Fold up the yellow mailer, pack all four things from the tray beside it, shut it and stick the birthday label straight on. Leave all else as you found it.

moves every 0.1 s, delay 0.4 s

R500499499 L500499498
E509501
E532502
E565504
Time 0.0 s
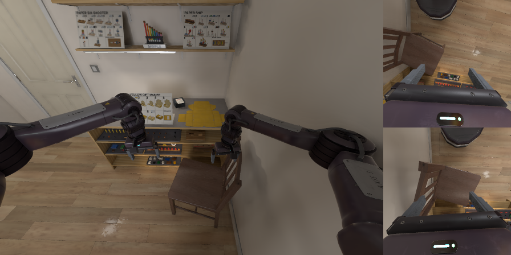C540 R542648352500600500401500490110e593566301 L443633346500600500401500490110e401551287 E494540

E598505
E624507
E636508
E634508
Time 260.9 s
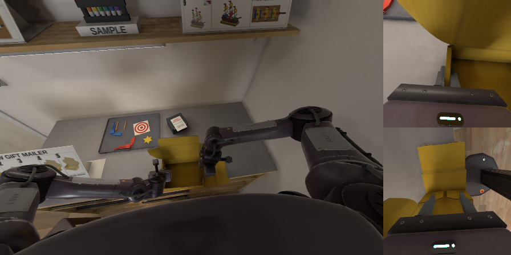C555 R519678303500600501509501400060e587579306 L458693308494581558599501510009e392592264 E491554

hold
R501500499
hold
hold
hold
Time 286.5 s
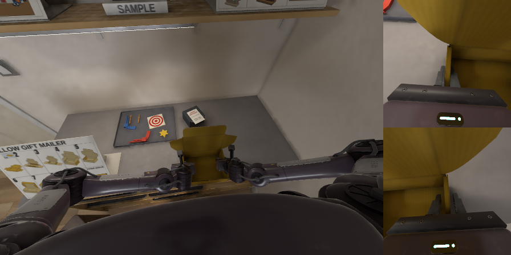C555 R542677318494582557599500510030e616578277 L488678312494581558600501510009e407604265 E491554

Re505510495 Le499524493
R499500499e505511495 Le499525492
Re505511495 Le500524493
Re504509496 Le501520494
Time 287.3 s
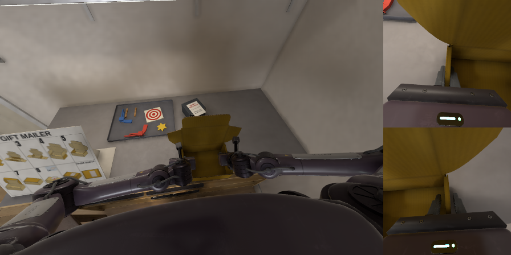C555 R542659319494582557599500510030e622569272 L488660313494581558600501510009e404607259 E491554

R500501499
hold
hold
hold
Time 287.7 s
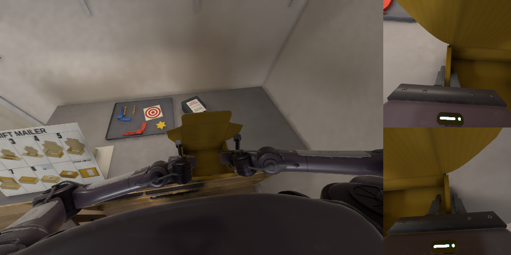C555 R542655319494582557599500510030e623568271 L488656313494582557600501510009e404610256 E491554

R500488497 L498500505
R500475496 L498500511
R499471495 L498500513
R499474495500500500500 L498500512
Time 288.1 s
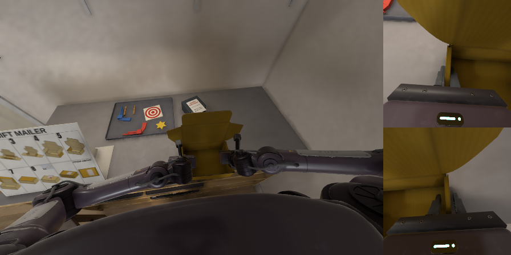C555 R542655319494582557599500510030e622568271 L488656313494582558600501510009e404610256 E491554

R499482496e499507501 L498500510
R500491498e499513496 L498500507
R501497498e500510496 L499500505
L499500505
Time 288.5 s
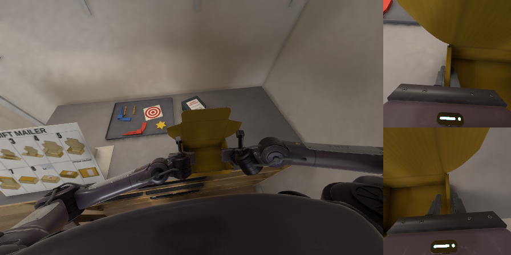C555 R542645317494582557599500511030e623565270 L487656317494582557600501510009e406611255 E491554

L498500506
hold
hold
L499500500
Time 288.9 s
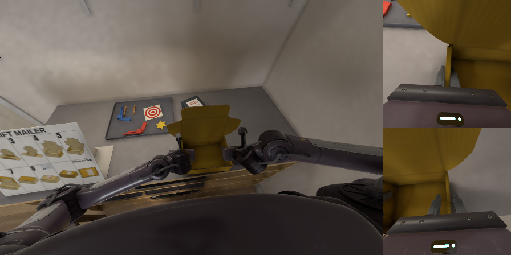C555 R542641317494582557599500510030e623568269 L487656321494582557600501510009e407613254 E491554

hold
hold
R498493514 L499500500501500500531
R500487527
R514490523
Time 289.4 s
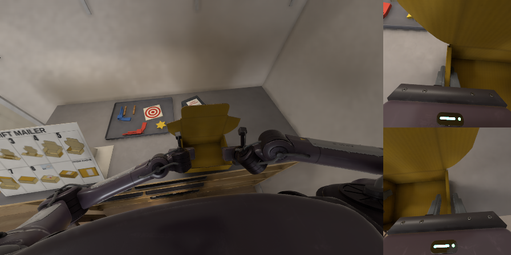C555 R542641317494582557599500510030e623568269 L487656322494582557600501510009e407613254 E491554

R528496511 L499499499
R536498505
R538496505 L500499498
R537495504
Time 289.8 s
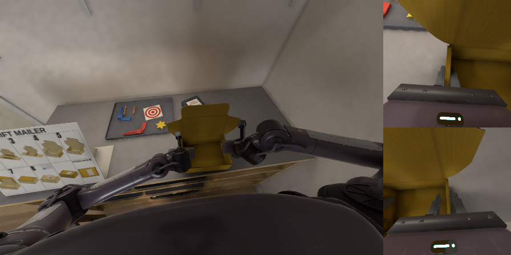C555 R542638324493582557599500511030e622569272 L487656322494582557600500510009e408613254 E491554

R535496503 L499499499
R536497502
R535498502 L499496499
R522498501 L500480496
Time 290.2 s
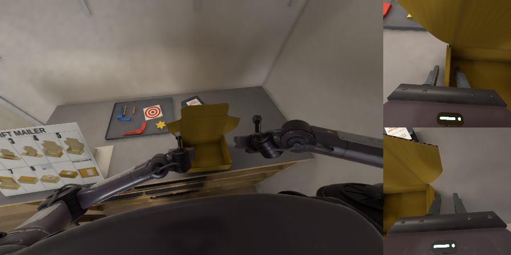C555 R560637328494582557599500510030e628550255 L487655321494581558600501510040e407612254 E491554

L501462493
L500454492
L497457493500499500540e515512489
L484473495499498500540e505508484
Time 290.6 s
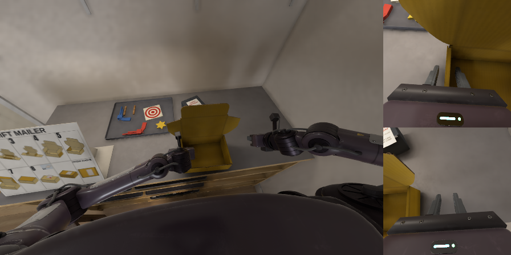C555 R574636329494582557599500511030e628539246 L487652321494581558600501510040e407613253 E491554

L470489496498498500540e495506473
R499499499 L462496496497498500540e493505466
L462496497497498499540e498505465
L464496498497498499540e503506466
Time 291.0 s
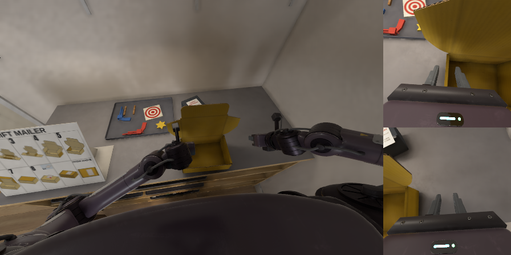C555 R574636329494582557599500511030e628539246 L486635318494581558599500510040e412618249 E491554

L465496498498498500538e509506468
L464496497498497500500e514506469
L463495496498497500500e519506470
L463495496497498500500e524506474
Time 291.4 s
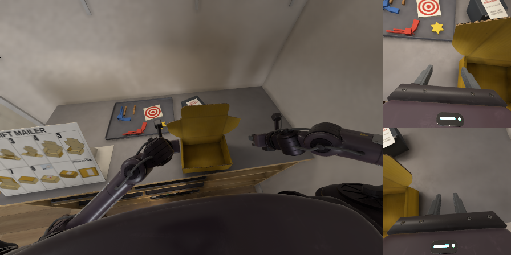C555 R574636329494582557599500511030e628539246 L470633317493584553599500513079e411620234 E491554

L465496499497498500500e527506484
L474499514497497499500e525508507
L483502530497496499500e520508530
L488502538497496500500e515506540
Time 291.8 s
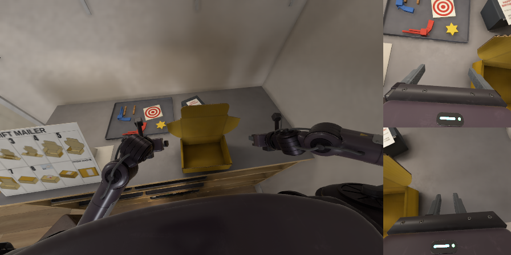C555 R574636329494582557599500510030e628539246 L454632316492586550599500516110e418623219 E491554

L489501538497497500500e512502541
L488500536498497500500
L488500535498497499500
L489501536498497499500e511495539
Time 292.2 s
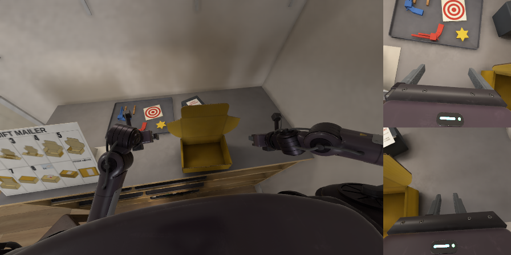C555 R574636329494582557599500510030e628539247 L444632327491589544598500521110e431627225 E491554

L489502536497497499500
L488501535497497499500
L488502535498497500500
L492507536499497500500
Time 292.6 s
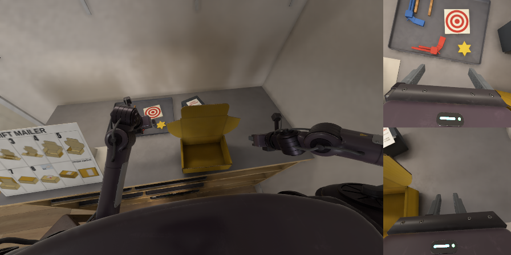C555 R574636329494582557599500510030e628539246 L439633343490591540597500526110e436626242 E491554

L497511536500497499500
L499512537500498499500
L499512538500498500500
L499512538500498500500
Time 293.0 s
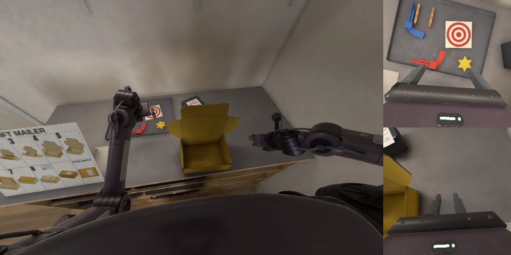C555 R574636329494582557599500510030e628539246 L434635359489593535595500530110e436621257 E491554

L499512537500497500500
L499512537500497500500
L499511535500498499500
L500507521500499499500
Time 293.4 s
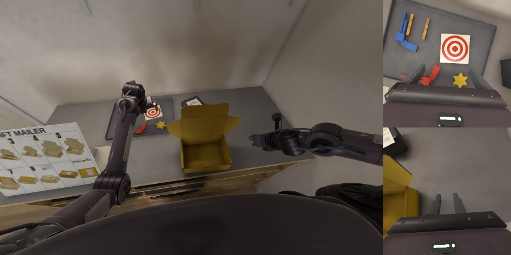C555 R574636329494582557599500510030e628539246 L434640376488594533594500533110e435613271 E491554

hold
hold
hold
hold
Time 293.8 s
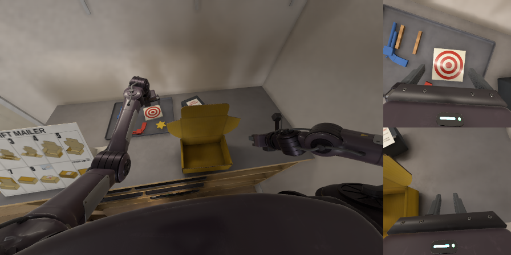C555 R574636329494582557599500510030e628539245 L434645390488594531593500536110e436601282 E491554

hold
R500500500 L498500499
hold
L498499498
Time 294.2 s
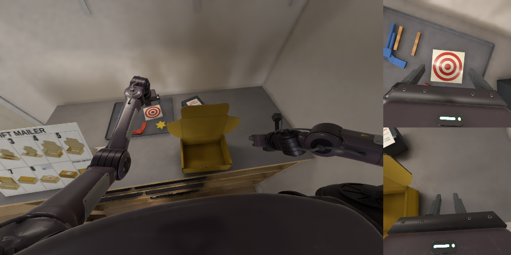C555 R574636329494582557599500510030e628539246 L434645391488594532593500536110e436602282 E491554

hold
hold
hold
L498510500501500498500
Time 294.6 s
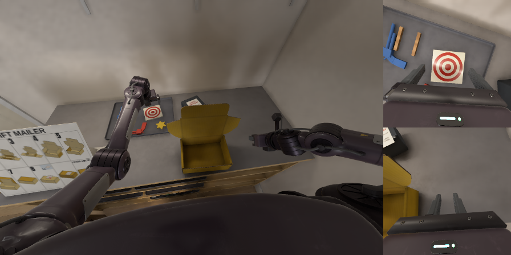C555 R574636329494582557599500510030e628539245 L433645390488594532593500536110e436602282 E491554

L497519501502500496500
L497523501502501495500
L497522501502501496500e497497502
L498520500501500497500
L498517499
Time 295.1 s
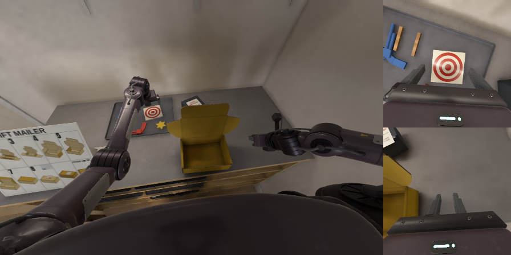C555 R574636329494582557599500510030e628539246 L433649391490594533593498536110e436602282 E491554

L502510500
L504502501
R499500499 L505500501
L504500501
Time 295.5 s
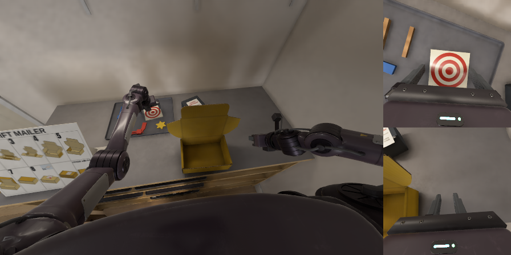C555 R574636329494582557599500510030e628539246 L432658392495594534593492536110e435602282 E491554

hold
L501500499
hold
hold
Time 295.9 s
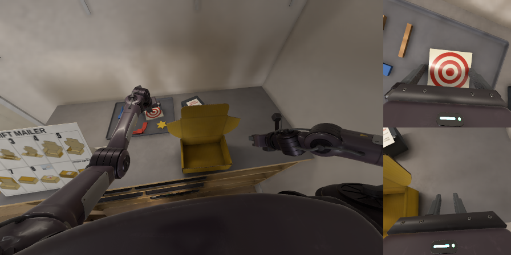C555 R574637329494582557599500510030e628539246 L434660393494594534593493536110e436600283 E491554

hold
L501500499
hold
L502500500
L502500500
L502500500
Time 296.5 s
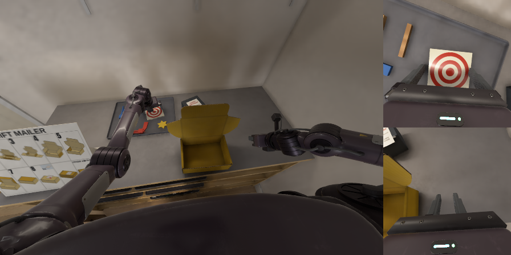C555 R574637329494582557599500510030e628539246 L434660393494594534593493536110e436600283 E491554

L502500499
hold
L501500499
L501500499
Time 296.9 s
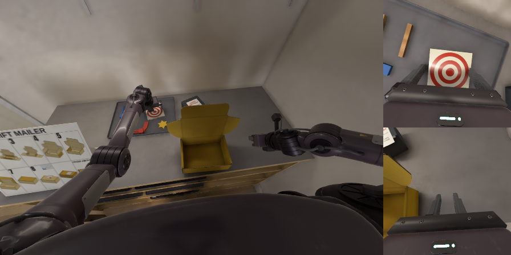C555 R574637329494582557599500510030e628539246 L435660393494594534593493536110e437600284 E491554

L502500499
L503500499
hold
L501500499
L501500499
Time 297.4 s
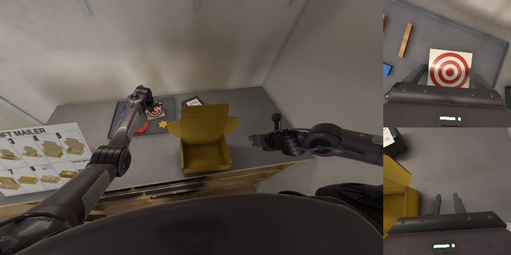C555 R574637329494582557599500510030e628539246 L436660394494594534593493536110e437599284 E491554

hold
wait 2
L499500498
L497501498
L495501497
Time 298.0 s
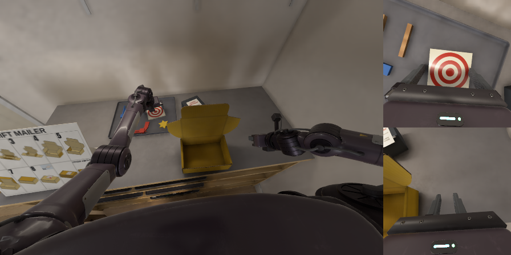C555 R574637329494582557599500510030e628539246 L436660394494594534593493536110e437599284 E491554

L494501497
L493501496
L493501496
L493501496
L494501496
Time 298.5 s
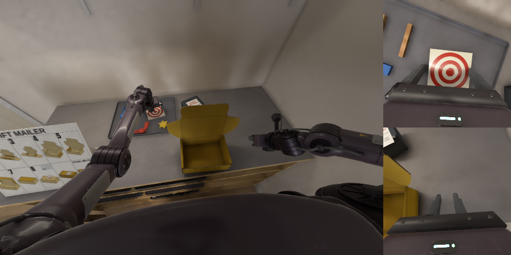C555 R574637329494582557599500510030e628539246 L435660393494594535593493536109e436600284 E491554

L493501496
L493501497
L494501497
L494501497
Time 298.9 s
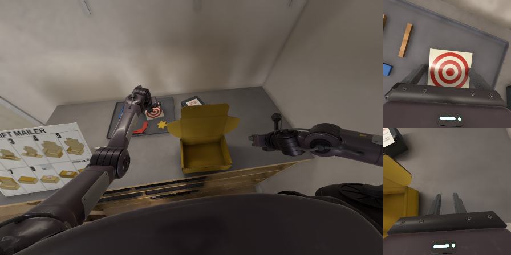C555 R574637329494582557599500510030e628539246 L433660392494594535593492536109e435601283 E491554

hold
L498500498
L499499498
L500498498
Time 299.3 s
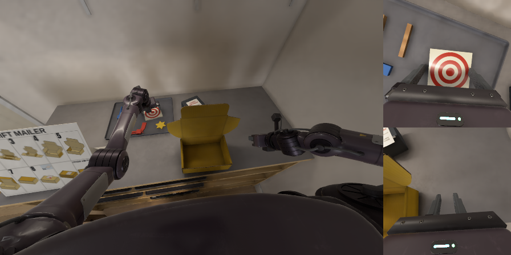C555 R574637329494582557599500510030e628539246 L432660392494594535593492536109e435601282 E491554

L501497499
hold
L500497499
L500498499
hold
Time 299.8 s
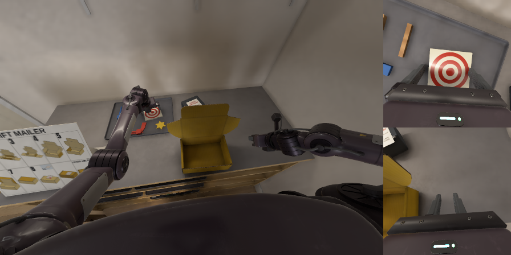C555 R574637329494582557599500510030e628539246 L432660391495594534593492536110e435602282 E491554

hold
hold
hold
hold
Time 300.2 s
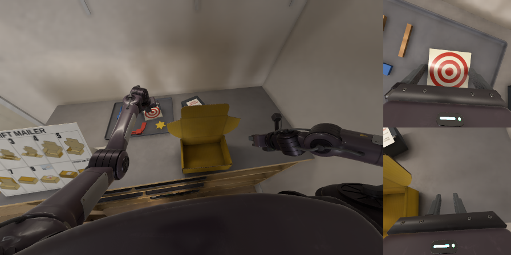C555 R574637329494582557599500510030e628539246 L432659392495594534593492536110e435602282 E491554

L499498498
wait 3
L501499499
hold
L502499500
L502500500
L502499499
